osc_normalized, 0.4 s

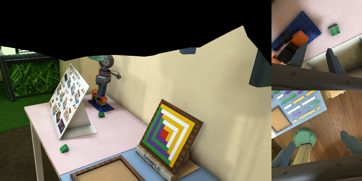R 600 -434 617, 0 0 -100, 0 -100 0, 110. L 718 620 113, -12 0 -99, -62 -78 8, 47. Base. Camera 423 -633 672, 35 86 -38, 93 -35 6

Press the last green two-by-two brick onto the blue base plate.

[-0.005, 0.002, 0.003, 0.000, 0.000, 0.000, -1.00, -0.047, -0.279, -0.180, 0.131, 0.143, 0.721, 0.14, 0.000, 0.000, 0.000]
